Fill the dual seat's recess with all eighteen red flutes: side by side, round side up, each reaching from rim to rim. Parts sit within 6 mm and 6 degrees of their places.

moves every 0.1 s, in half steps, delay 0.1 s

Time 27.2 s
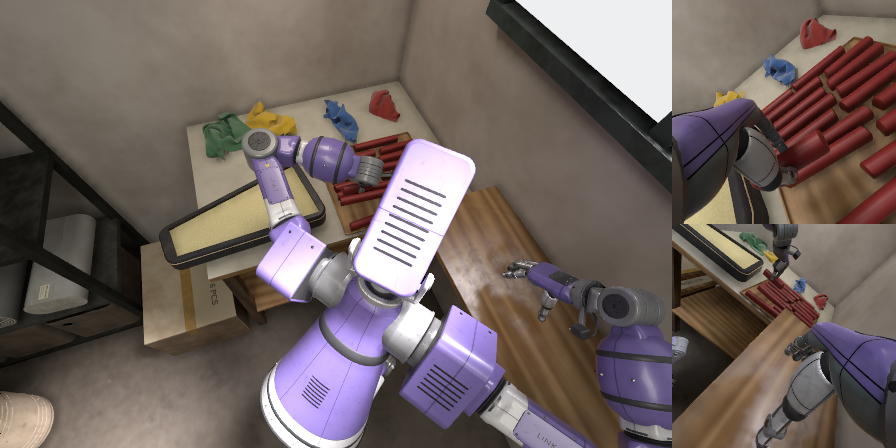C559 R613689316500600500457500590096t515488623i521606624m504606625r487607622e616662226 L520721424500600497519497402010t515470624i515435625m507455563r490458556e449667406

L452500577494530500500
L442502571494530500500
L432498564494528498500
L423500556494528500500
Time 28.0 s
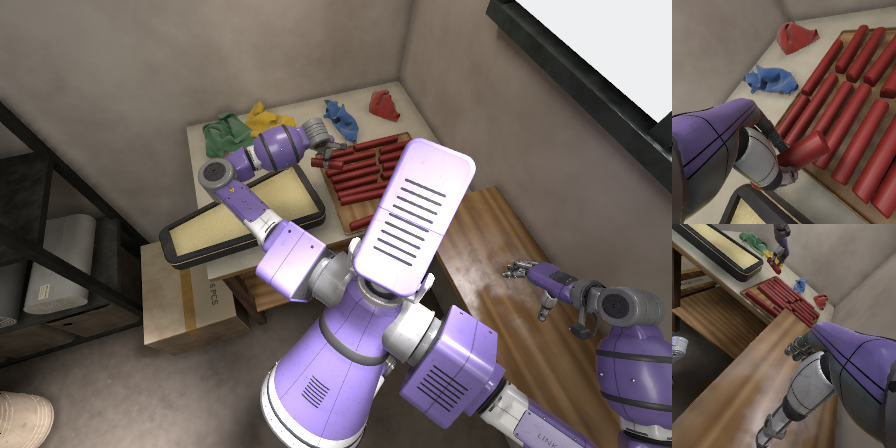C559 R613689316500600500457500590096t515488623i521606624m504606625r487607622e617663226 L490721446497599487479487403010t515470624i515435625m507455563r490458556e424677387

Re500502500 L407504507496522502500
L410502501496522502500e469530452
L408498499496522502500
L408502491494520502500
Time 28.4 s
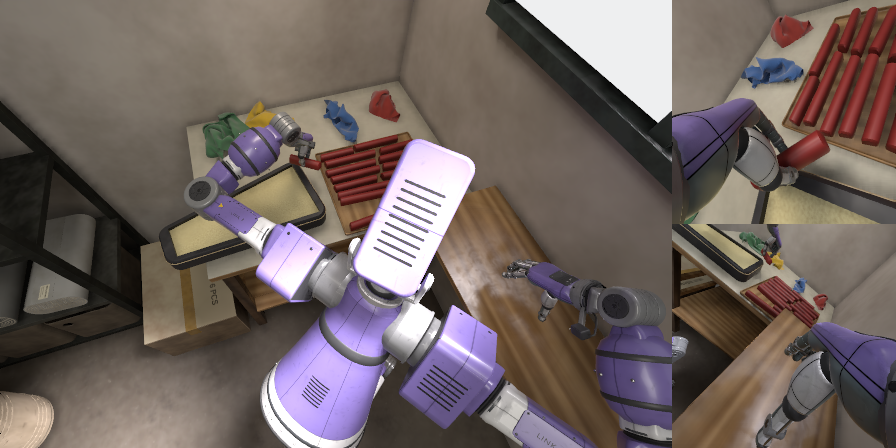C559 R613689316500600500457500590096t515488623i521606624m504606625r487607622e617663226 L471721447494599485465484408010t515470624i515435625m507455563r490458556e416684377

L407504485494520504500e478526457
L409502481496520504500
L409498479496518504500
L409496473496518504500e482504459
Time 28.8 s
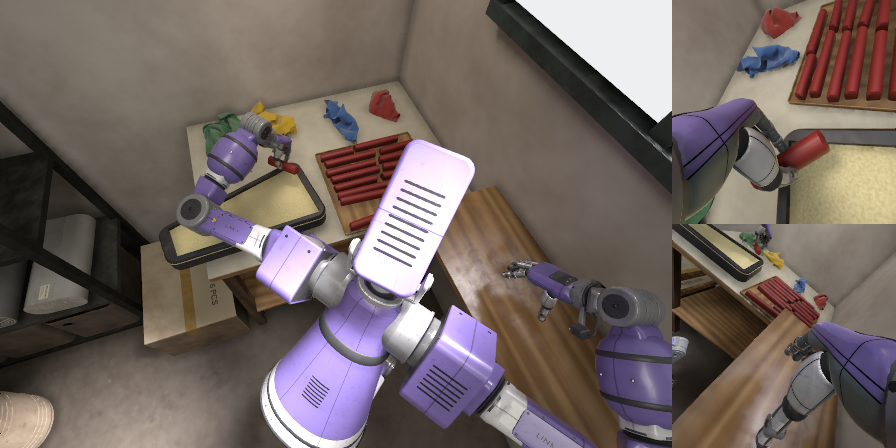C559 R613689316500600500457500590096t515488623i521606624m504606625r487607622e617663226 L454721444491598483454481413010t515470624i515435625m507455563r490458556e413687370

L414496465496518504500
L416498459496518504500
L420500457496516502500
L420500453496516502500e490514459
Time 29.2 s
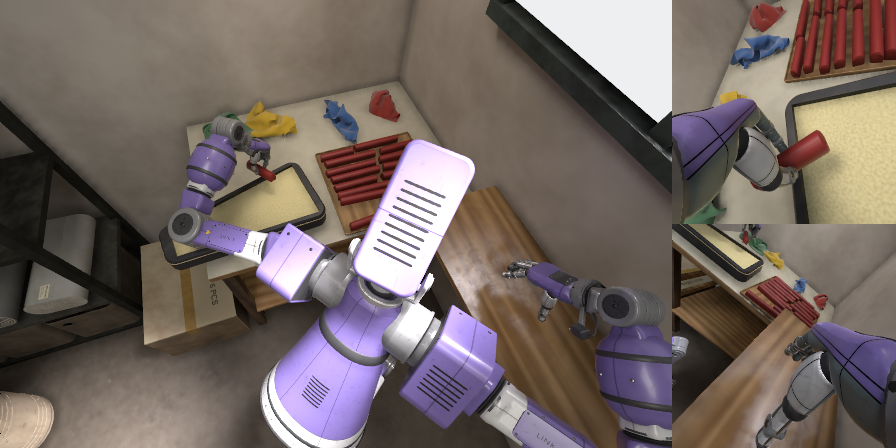C559 R613689316500600500457500590096t515488623i521606624m504606625r487607622e617663226 L436721436487597482444478420010t515470624i515435625m507455563r490458556e410689361

L419500449496516504500
L425498450496516504500
L423498446496516504500e494508464
L425500442496516504500
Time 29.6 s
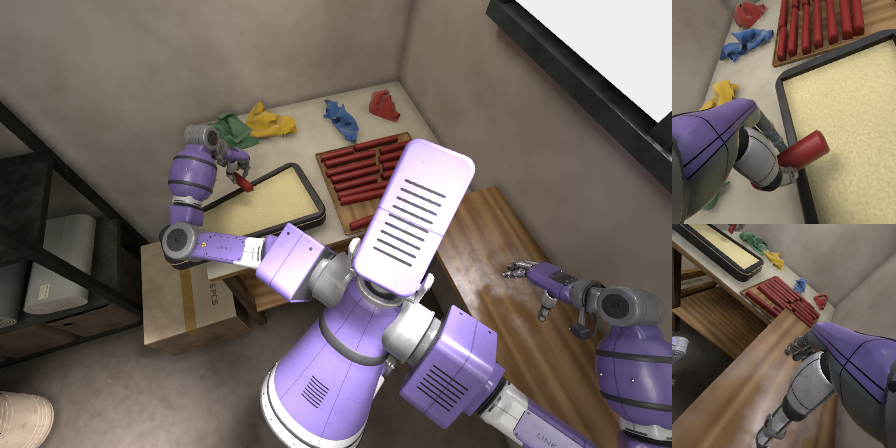C559 R613689316500600500457500590096t515488623i521606624m504606625r487607622e617663226 L420721426483597481435475428010t515470624i515435625m507455563r490458556e407691352

L427502438496516504500
L430502432496516504500
L436500432498514504500e493486448
L434502430498514504500
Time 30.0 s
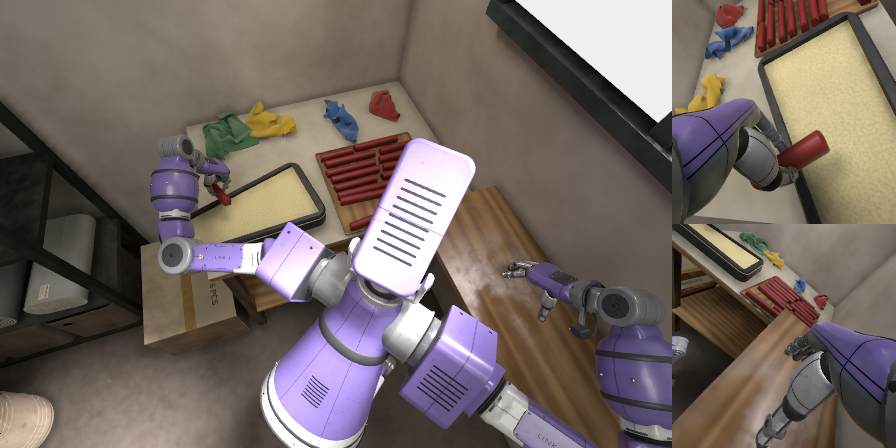C559 R613689316500600500457500590096t515488623i521606624m504606625r487607622e617663226 L403721411478596482427472437010t515470624i515435625m507455563r490458556e406691339

L436502430496514504500
L438506428496516504500e499484454
L442506427496516504500e499476450
L442502425498514504500
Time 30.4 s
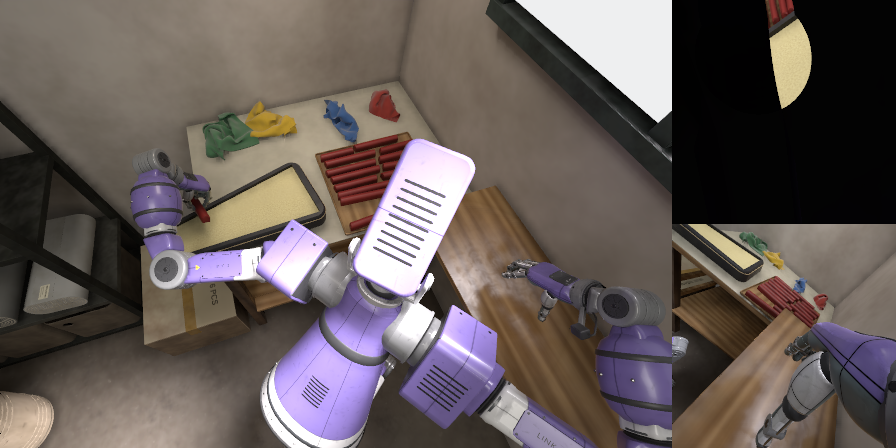C559 R613689316500600500457500590096t515488623i521606624m504606625r487607622e617663226 L391722398474595483422469445010t515470624i515435625m507455563r490458556e406689332

L446500427498514502500
L452506431498514504500
L461514438498512504500
L474520459498506502500
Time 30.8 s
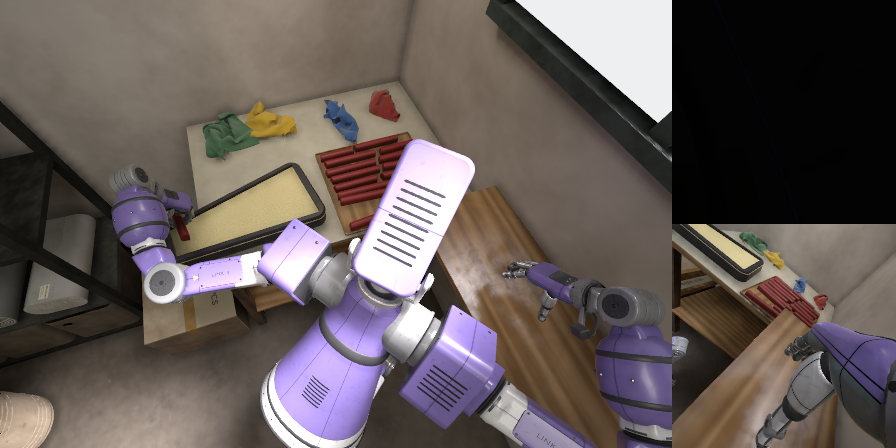C559 R613689316500600500457500590096t515488623i521606624m504606625r487607622e617663226 L380723383471594485418467454010t515470624i515435625m507455563r490458556e406687322

L485522477498502500500
L494520492
L498516496
L500510498
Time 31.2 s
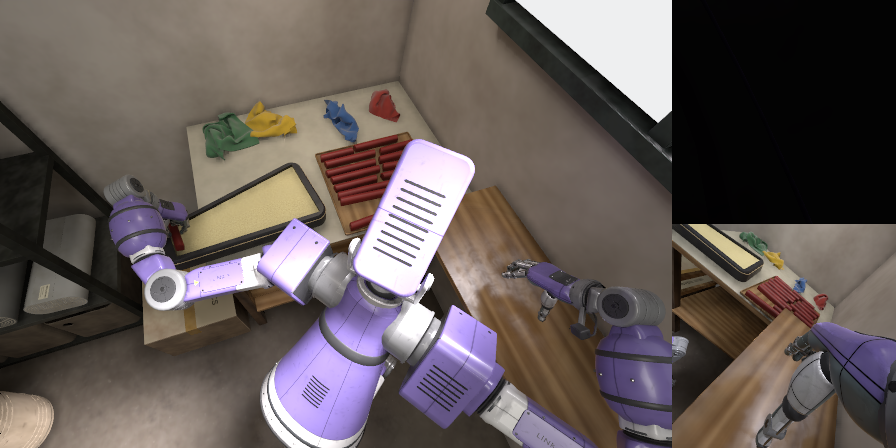C559 R613689316500600500457500590096t515488623i521606624m504606625r487607622e617663226 L378727378470594484417466456010t515470624i515435625m507455563r490458556e407688318

hold
hold
hold
Le498486498
Le499458490
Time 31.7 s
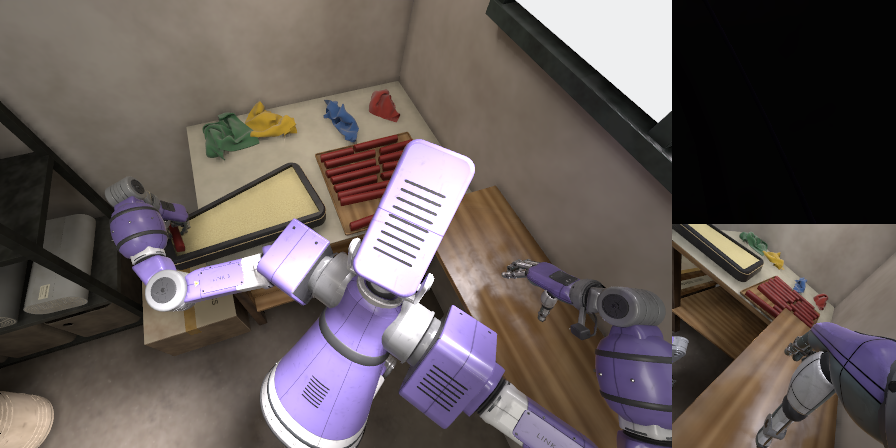C559 R613689316500600500457500590096t515488623i521606624m504606625r487607622e617663226 L378728378470594484417466455010t515470624i515435625m507455563r490458556e407687318

Le499434488
Le500426492
Le502422498
Le504426502
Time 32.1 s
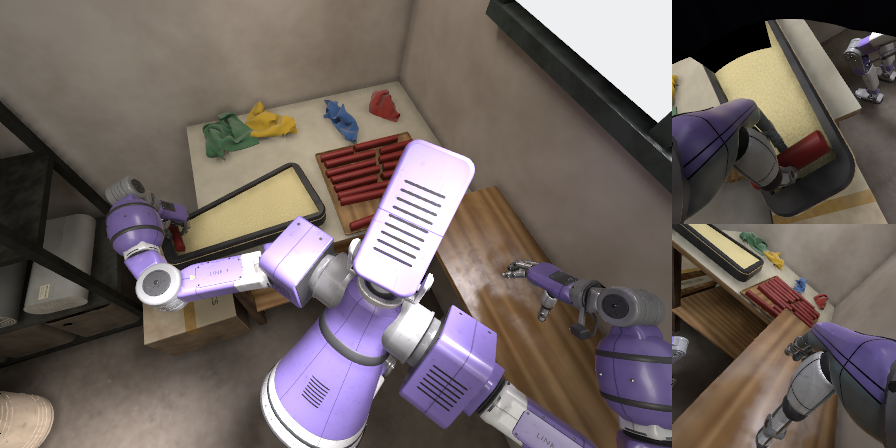C559 R613689316500600500457500590096t515488623i521606624m504606625r487607622e617663226 L378728378470594484417466456010t515470624i515435625m507455563r490458556e407673317

Le508428508
Le509430515
Le511432521
Le513434527
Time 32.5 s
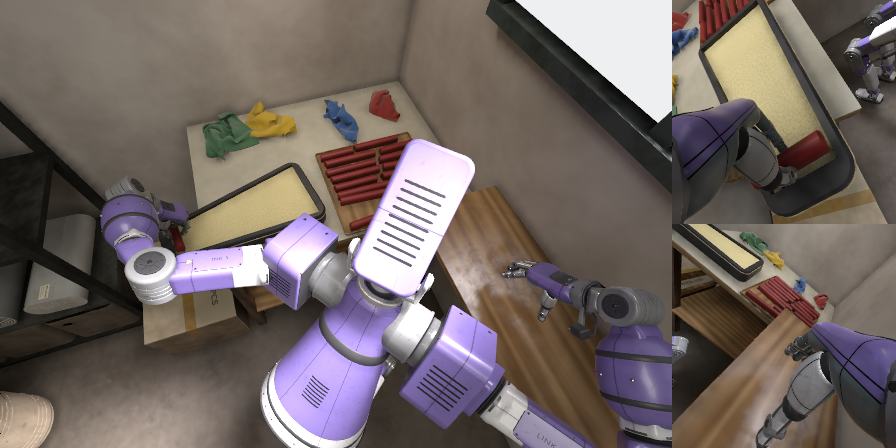C559 R613689316500600500457500590096t515488623i521606624m504606625r487607622e617663226 L378728378470594484417466456010t515470624i515435625m507455563r490458556e409658319

Le514438531
Le513456525
hold
hold
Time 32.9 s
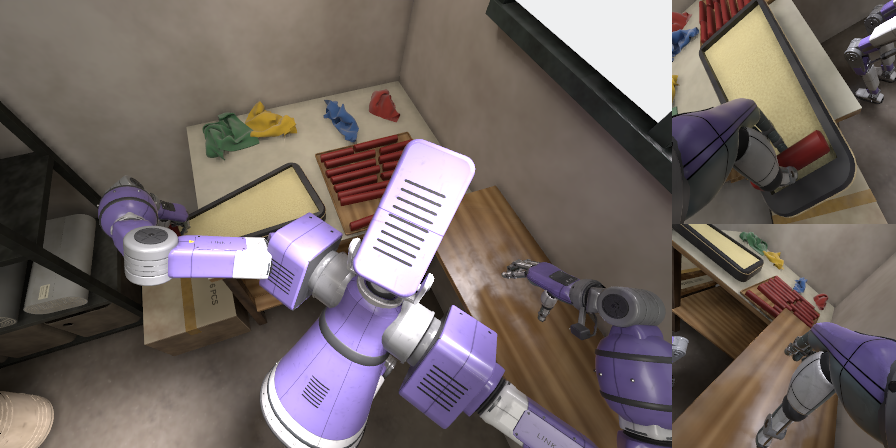C559 R613689316500600500457500590096t515488623i521606624m504606625r487607622e617663226 L378728378470594484417466456010t515470624i515435625m507455563r490458556e411649324

hold
L500502500
L502508500500502500500
L502514502
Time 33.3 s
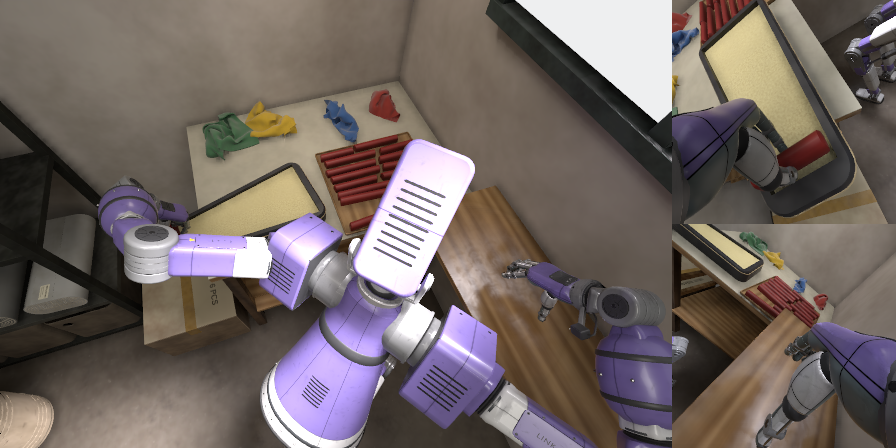C559 R613689316500600500457500590096t515488623i521606624m504606625r487607622e617663226 L378728378470594484417466456010t515470624i515435625m507455563r490458556e411649324

L502516502500502502500
L500516500
L500516496
L498512496
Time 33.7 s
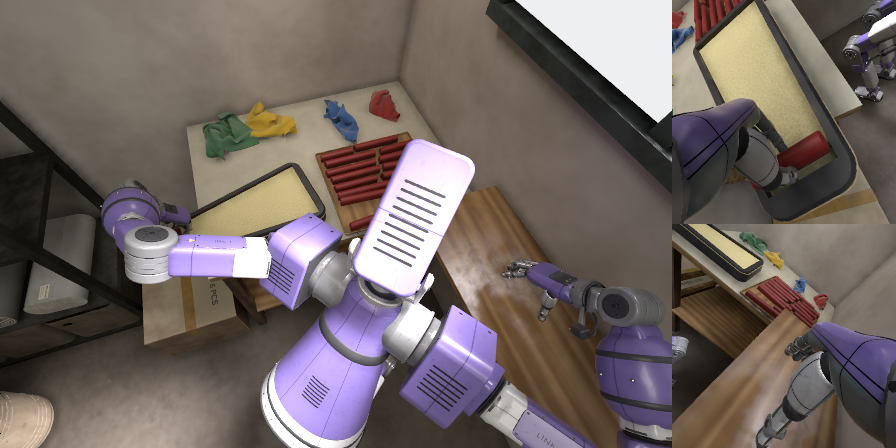C559 R613689316500600500457500590096t515488623i521606624m504606625r487607622e617663226 L378732378469594485417465457010t515470624i515435625m507455563r490458556e411651324

L496508496
L494506498
hold
L498502500
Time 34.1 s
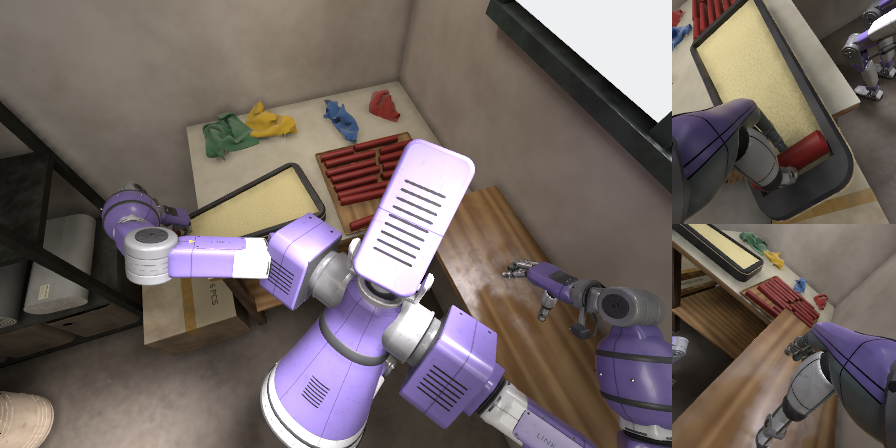C559 R613689316500600500457500590096t515488623i521606624m504606625r487607622e617663226 L377733378469594485417465457010t515470624i515435625m507455563r490458556e410652324

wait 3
L500500498
L498500496
hold
hold
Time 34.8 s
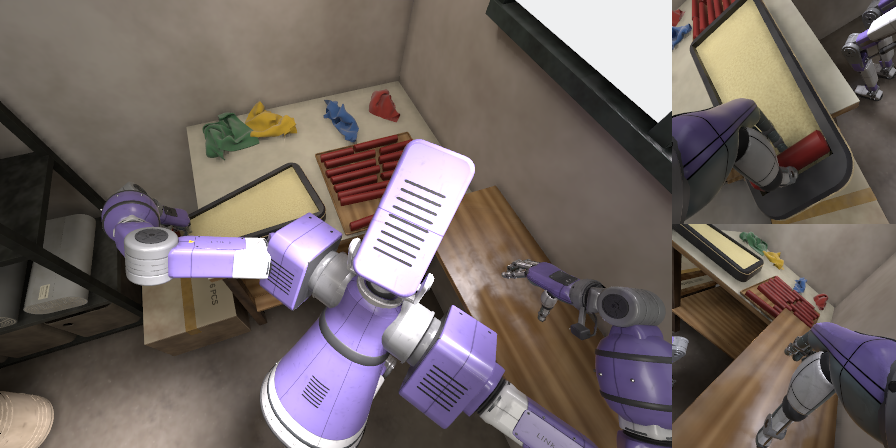C559 R613689316500600500457500590096t515488623i521606624m504606625r487607622e617663226 L377733377469594485417465457010t515470624i515435625m507455563r490458556e410652324

hold
Lt500495499i501505499
Lt499500500i500501500
Lt500501500i500499500
Lt500502500i500498500
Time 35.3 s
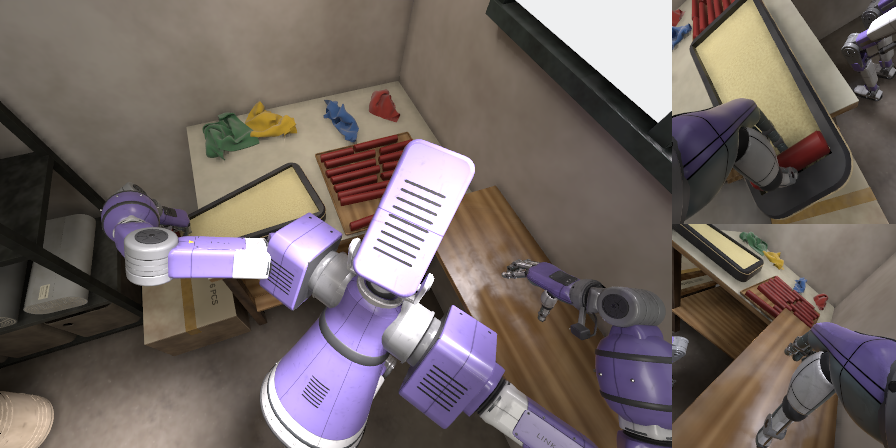C559 R613689316500600500457500590096t515488623i521606624m504606625r487607622e617663226 L377733377469594485417465457012t515472624i515434626m507455563r490458556e410652324

Li500498500
Lt500503500i500497500
Li500498500
Lm500501503r500501502
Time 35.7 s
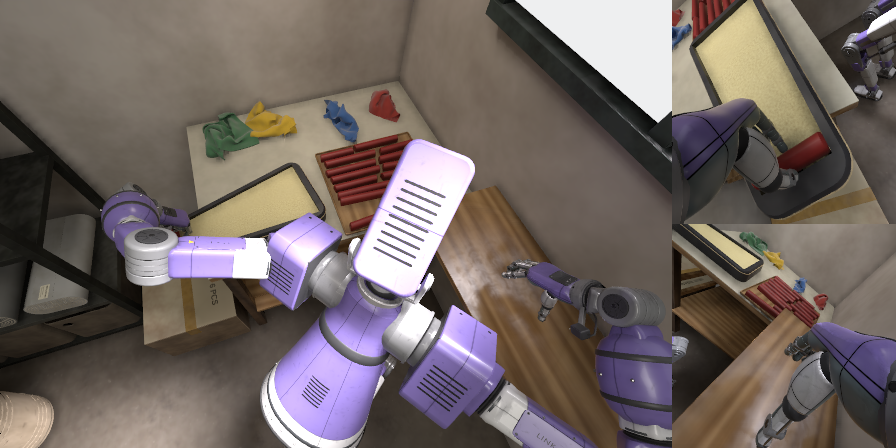C559 R613689316500600500457500590096t515488623i521606624m504606625r487607622e617663226 L377733377469594485417465457016t515474624i515431626m507455563r490458556e410652324

Lt500501500m500501505r500501504
Lt500501500m500500506r500502506
Lm500500506r500501506
Lm500500502r500501505
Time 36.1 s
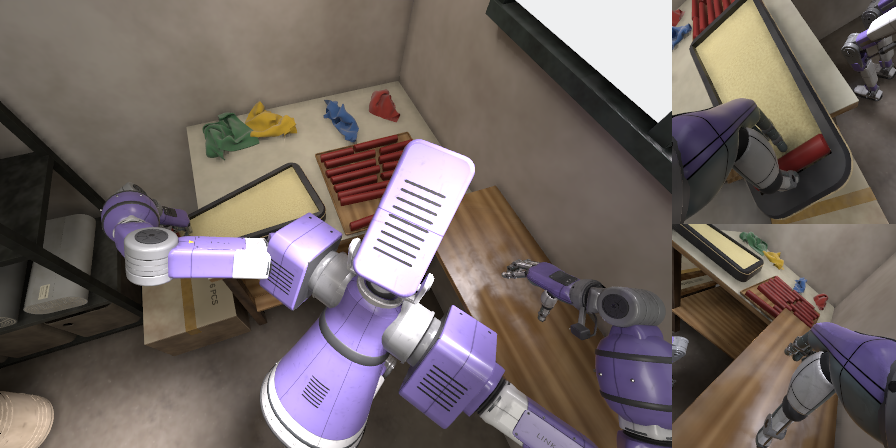C559 R613689316500600500457500590096t515488623i521606624m504606625r487607622e617663226 L377733377469594485417465457017t515475624i515430626m507456568r490459561e410652324

Lm500500502r500500504
L500496500m500500502
L498490500
L498486498m500500502
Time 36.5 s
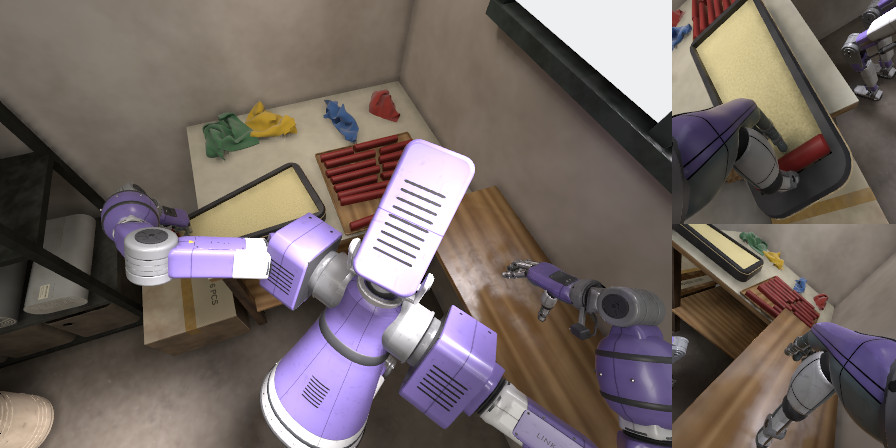C559 R613689316500600500457500590096t515488623i521606624m504606625r487607622e617663226 L377733377469594485417465457017t515476624i515430626m507456572r490460566e410652324

L498480498m500500502
L498472498
L498464500
L500460500
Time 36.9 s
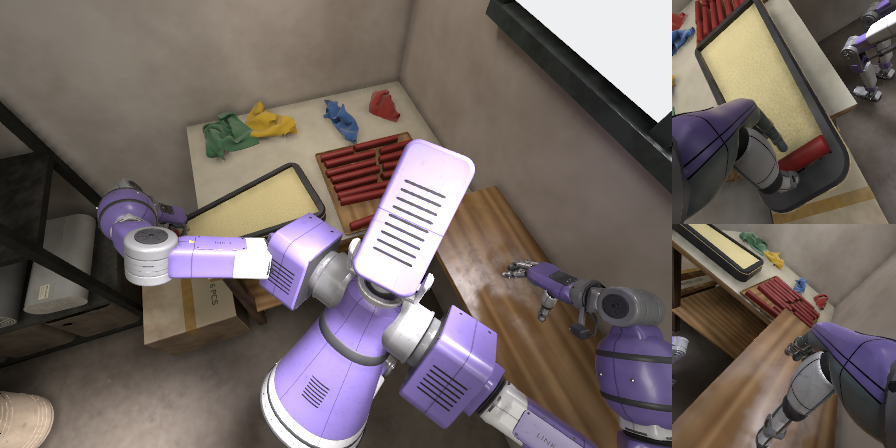C559 R613689316500600500457500590096t515488623i521606624m504606625r487607622e617663226 L376727377469594485417465457017t515476624i515430626m507457574r490460566e411649323

L500464500e508478502
L498472500
L498484500
hold
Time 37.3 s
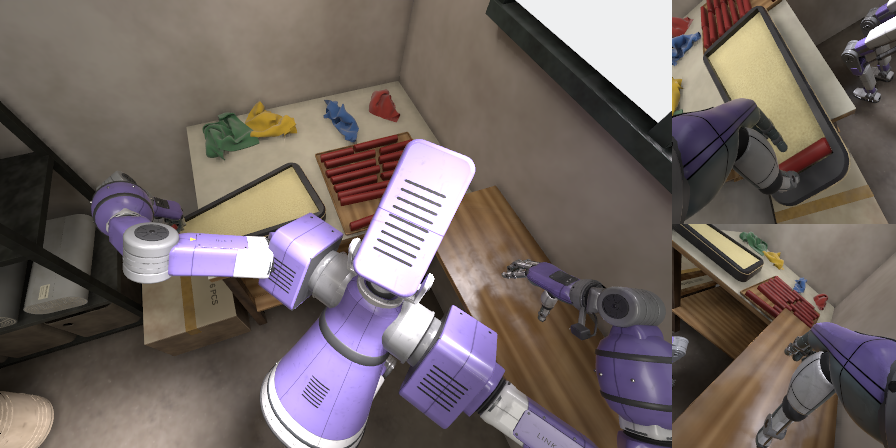C559 R613689316500600500457500590096t515488623i521606624m504606625r487607622e617663226 L376721377469594485417465457017t515476624i515430626m507457574r490460566e413646323

hold
hold
R500496500 L500496500
R500486500e500488500 L500488502e496494496
R500470500e502476500 L500474502e494482494
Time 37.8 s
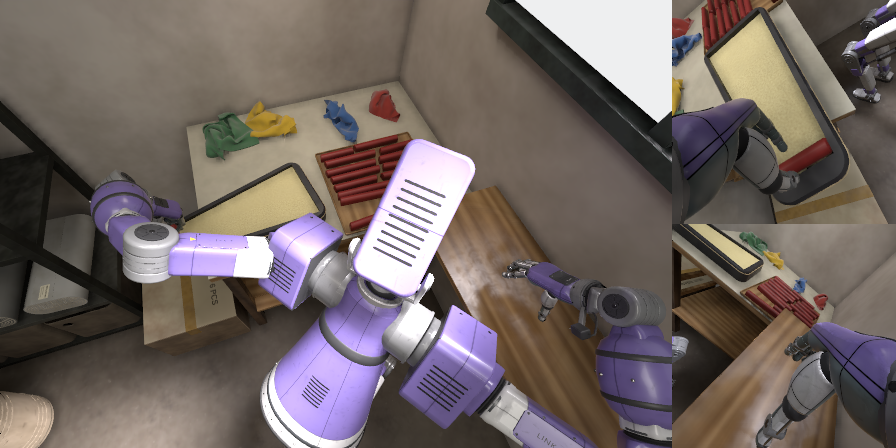C559 R613689316500600500457500590096t515488623i521606624m504606625r487607622e617663226 L376720377469594485417465457017t515476624i515430626m507457574r490460566e413646323

R500456500e504470502 L500460500e492470492
R500446500502500500500e510474507 L502448500e495466490
R500444500e510474507 L502446500e493468488
R500452500500500498500e508470504 L500454500e491474487
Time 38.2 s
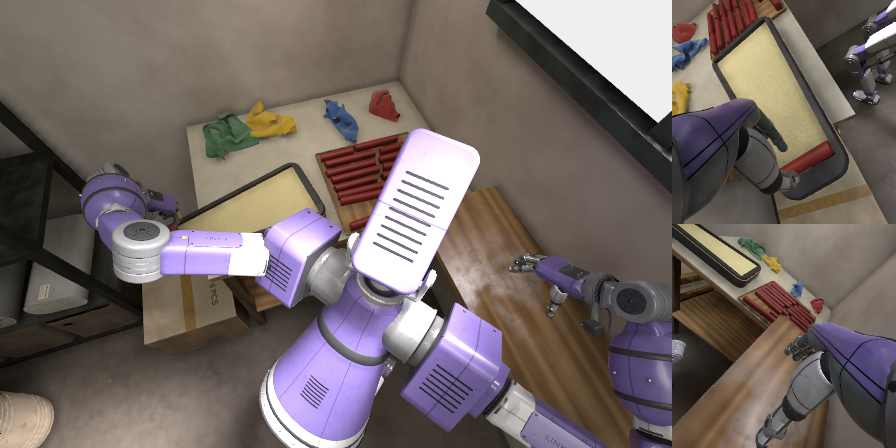C559 R613679316500600501457499590096t515488623i521606624m504606625r487607622e618658227 L376711377469594485417466457017t515476624i515430626m507457574r490460566e412641321

R498460500e506468504 L498460500500500498500e489480487
R498456500e506470504 L500456500e487480485
R500452500e506468504 L500454500e487480485
R502454500e506468504 L500456500e487480485
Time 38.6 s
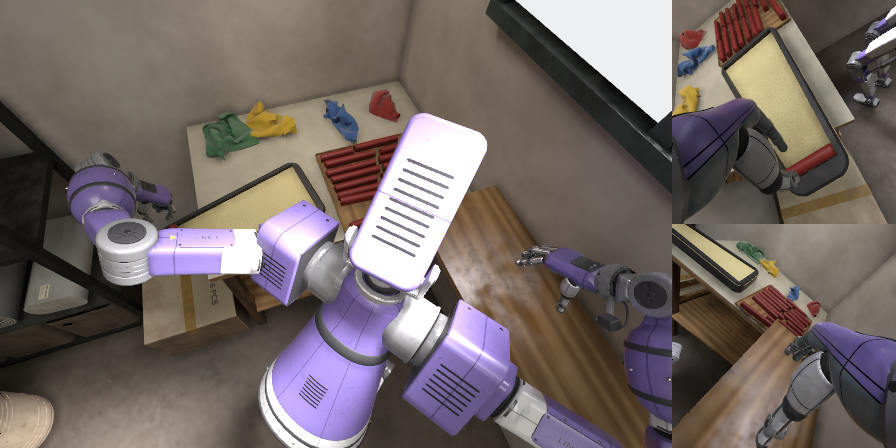C559 R612668315501600501457500590096t515488623i521606624m504606625r487607622e620650228 L376701377470594485417466457017t515476624i515430626m507457574r490460566e409635318

R500458500e506468504 L500458500e487482487
R500460500e506470504 L500458500e487484487
R500468502e504470502 L500464500e485488487
R502482502500500502500e498466496 L500478500e485492489
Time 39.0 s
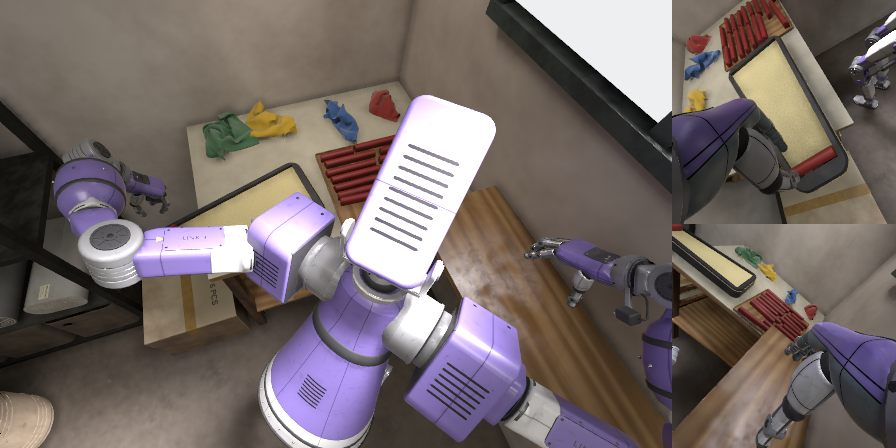C559 R613660315501600501457500590096t515488623i521606624m504606625r487607622e621645229 L376693377470594485417466456017t515476624i515430626m507457574r490460566e407632316

R502494502 L500490500498500502500
R500502500 Le498504500
R498502500498500500500e502504502
L500498500
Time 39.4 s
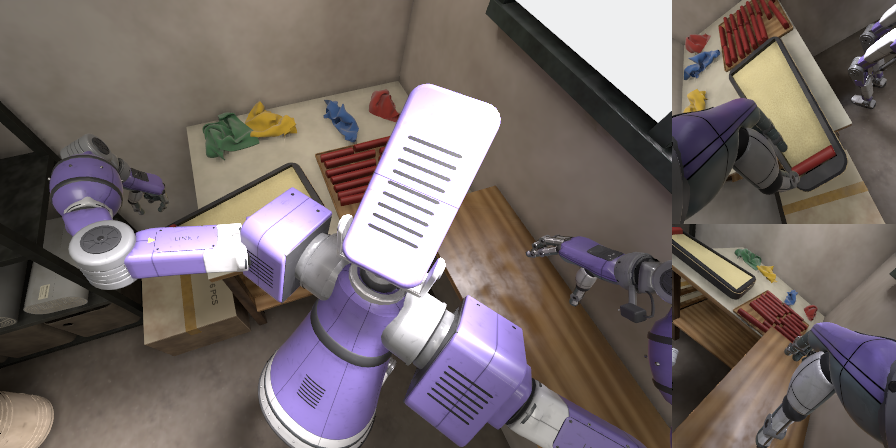C559 R613659316499600500457500590096t515488623i521606624m504606625r487607622e621641228 L376691377469594484417465457017t515476624i515430626m507457574r490460566e404632315

hold
B503500500
B513500500
B529500500
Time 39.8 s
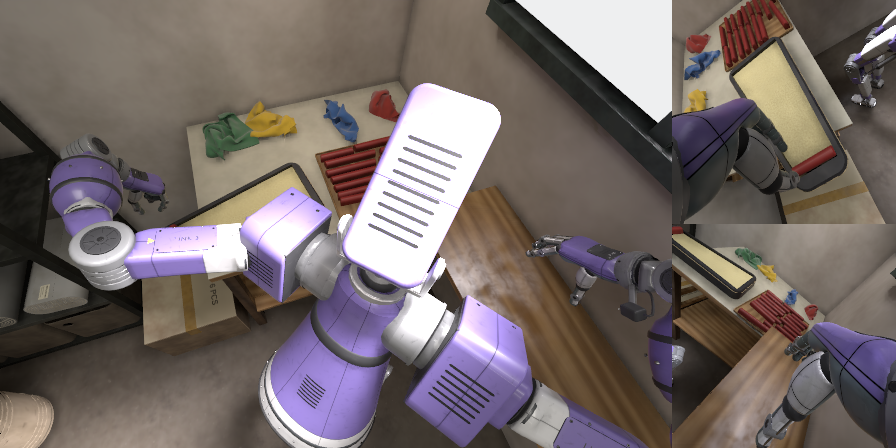C559 R613659316500600500457500590096t515488623i521606624m504606625r487607622e621641229 L376691377469594484417465457017t515476624i515430626m507457574r490460566e404631315

R506502506 B543500500
B549500501
B543500501
B530500500
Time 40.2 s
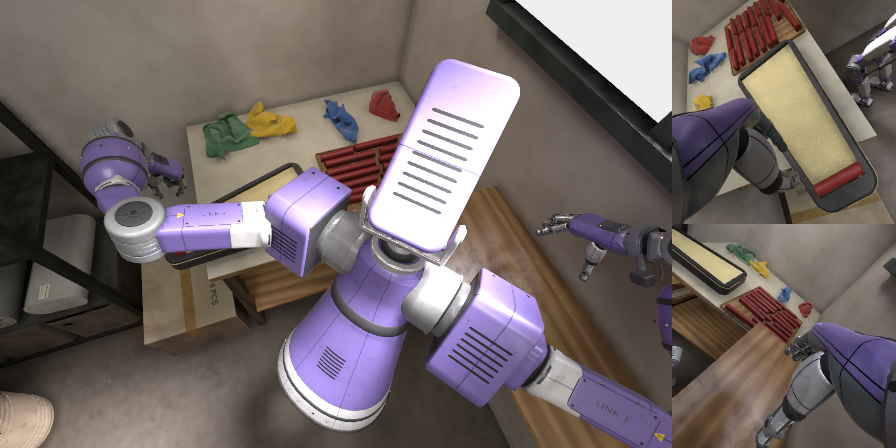C559 R625660333499600499457500590096t515488623i521606624m504606625r487607622e633641245 L389691394469594484417465457017t515476624i515430626m507457574r490460566e416631330

hold
hold
hold
hold
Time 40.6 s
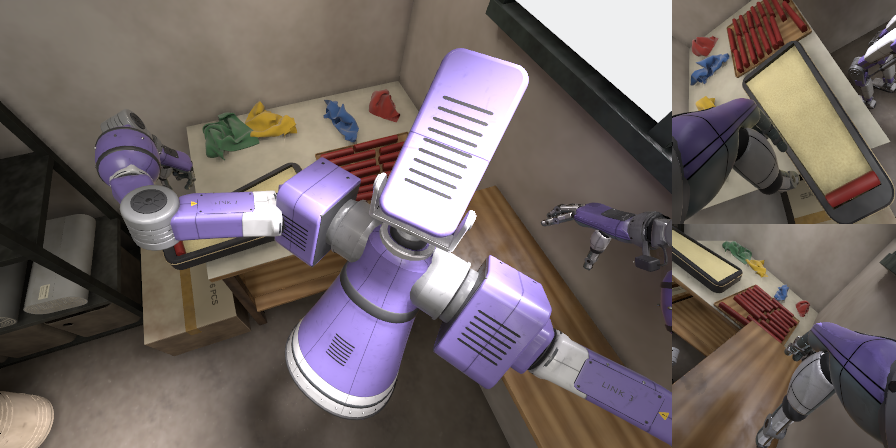C559 R627659334500600500457500590096t515488623i521606624m504606625r487607622e635641247 L390691395469594484417465457017t515476624i515430626m507457574r490460566e418631333

hold
hold
hold
hold
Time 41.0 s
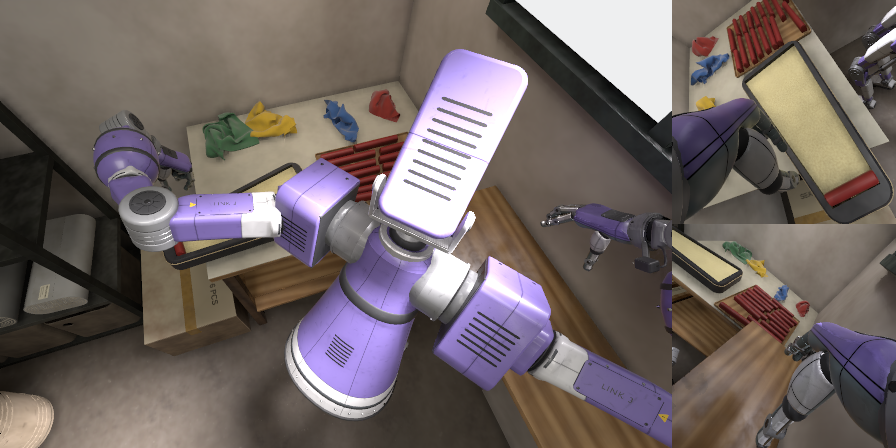C559 R626659334500600500457500590096t515488623i521606624m504606625r487607622e634641247 L390691395469594484417465457017t515476624i515430626m507457574r490460566e418631333

hold
hold
L512502509500498500500
L525502519500496500500
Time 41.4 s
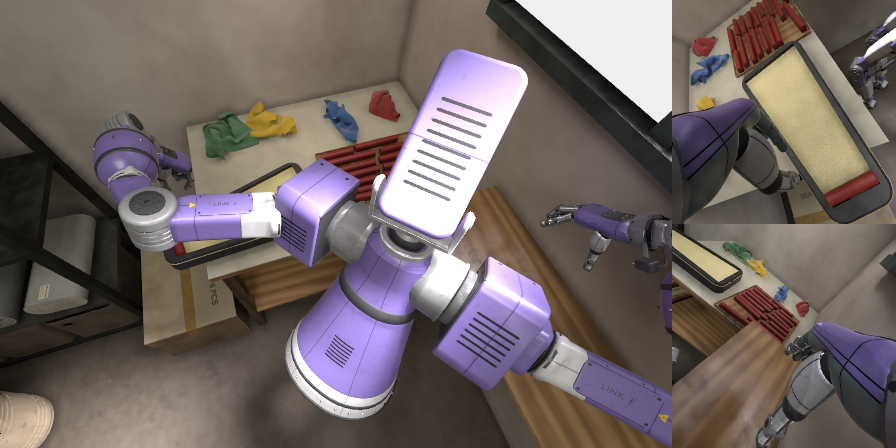C559 R626659334500600500457500590096t515488623i521606624m504606625r487607622e634641247 L390691395469594484417465457017t515476624i515430626m507457574r490460566e418631333

L542504534500494500500
L554506545500492500500
L565506554500488498500
L575506558502486498500
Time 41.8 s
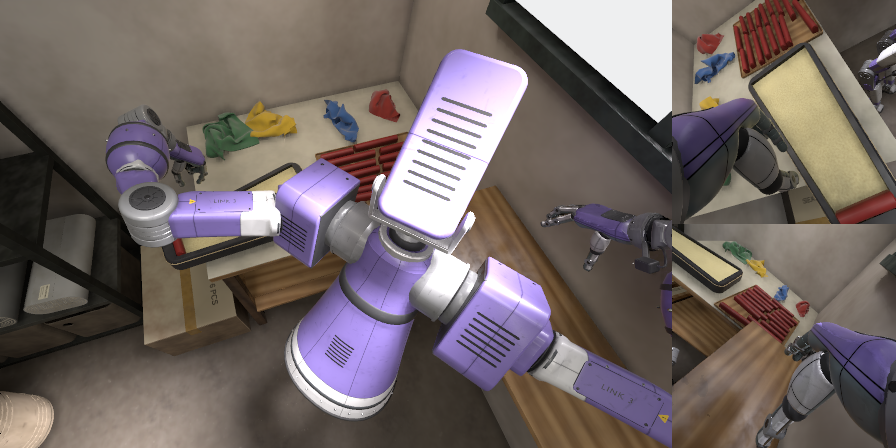C559 R626659334500600500457500590096t515488623i521606624m504606625r487607622e634641247 L401692404470594482420465451017t515476624i515430626m507457574r490460566e418630336

L579508556502486498500
L583508555502486498500
L585510555502484498500
L589514555502484498500
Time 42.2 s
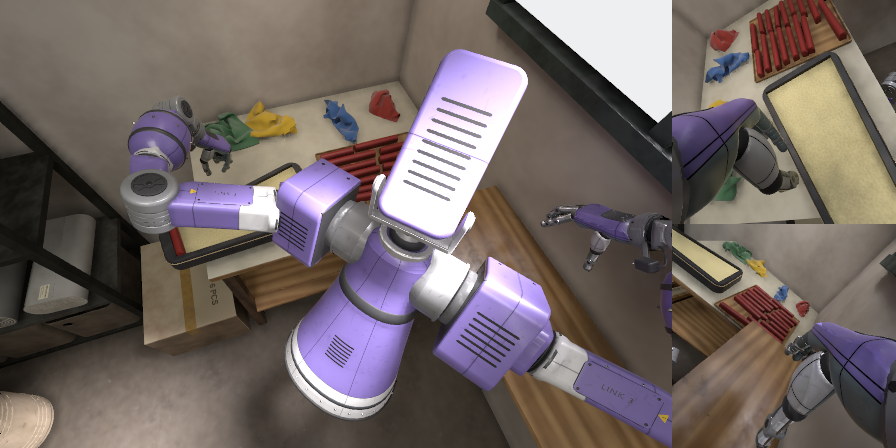C559 R626659334500600500457500590096t515488623i521606624m504606625r487607622e634641247 L416694415473594480424466444017t515476624i515430626m507457574r490460566e417629341

L591512551502484498500
L594508547500484498500
L592508543500482498500
L588512541502482498500
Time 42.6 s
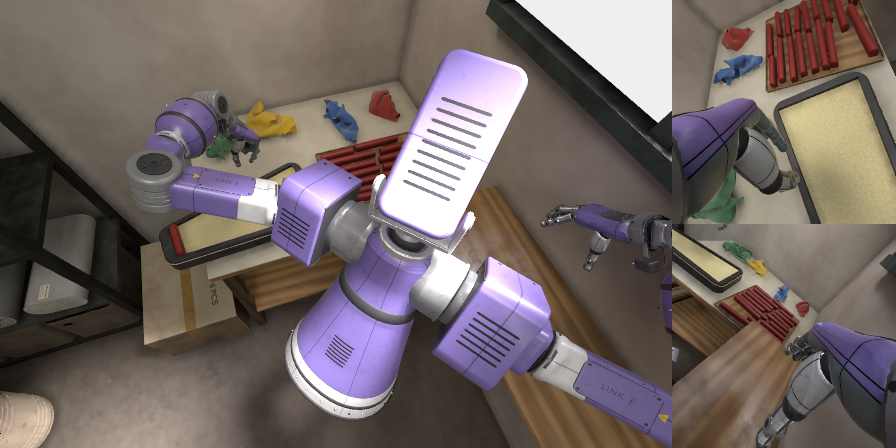C559 R626659334500600500457500590096t515488623i521606624m504606625r487607622e634641247 L435696425476594477431466435017t515476624i515430626m507457574r490460566e418626351

L592512541502482498500
L594508541502482498500
L598510538502480498500
L602514534502480498500
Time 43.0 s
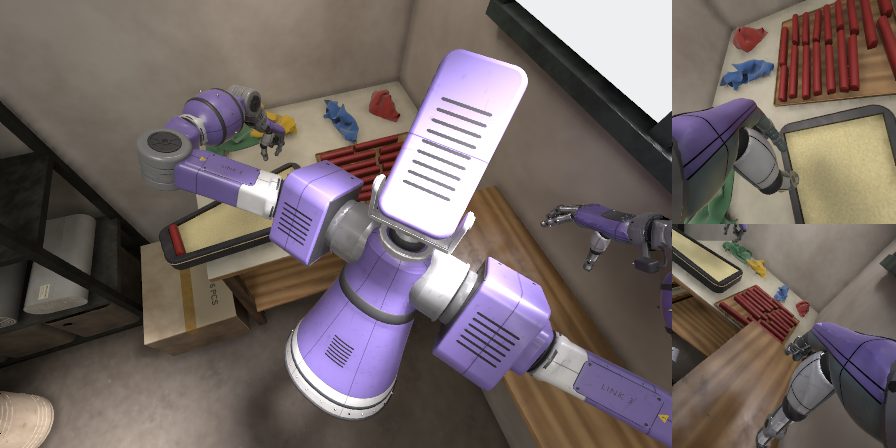C559 R626659334500600500457500590096t515488623i521606624m504606625r487607622e634641247 L455698433480595475440468427017t515476624i515430626m507457574r490460566e419625363

L599516530502480498500
L599516526502480498500
L601518524502478498500e518538571
L601520520502476498500
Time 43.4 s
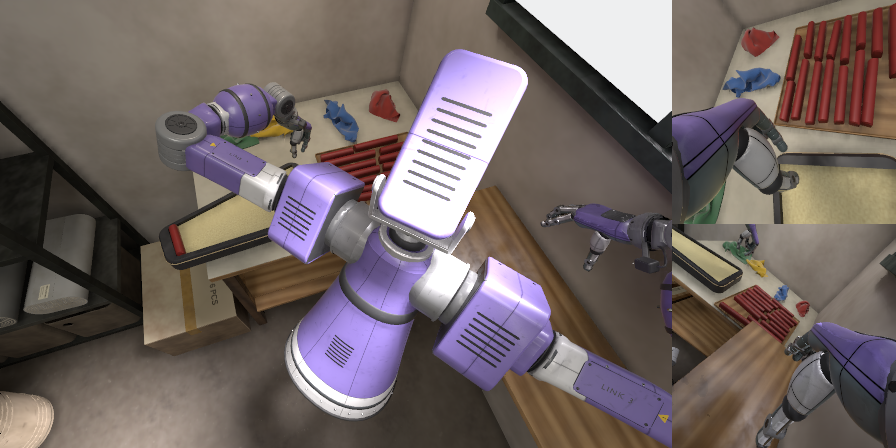C559 R626659334500600500457500590096t515488623i521606624m504606625r487607622e634641247 L478702440485595473453469418017t515476624i515430626m507457574r490460566e424629381

L601518516504476498500
L604516508504476500500
L602512504502478500500
L602512502502476498500
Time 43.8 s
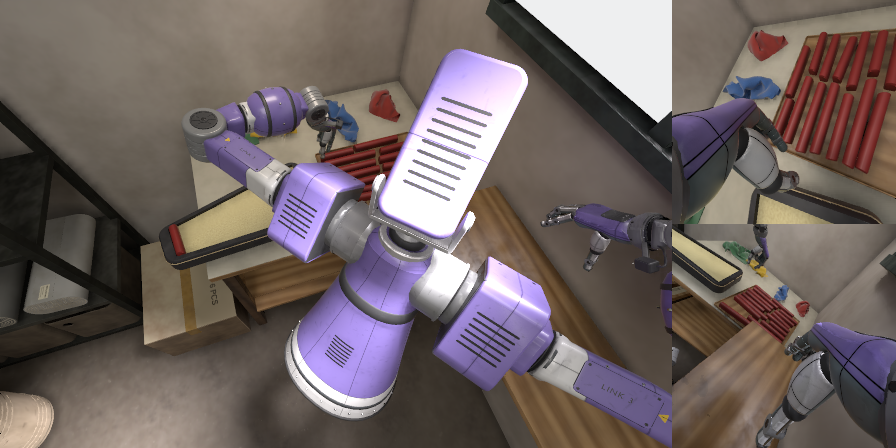C559 R626659334500600500457500590096t515488623i521606624m504606625r487607622e634640247 L500705442490596472467470410017t515476624i515430626m507457574r490460566e431642397

L598516497502476498500
L594516495502476500500
L597514491502478500500
L601512490502478500500e591566557
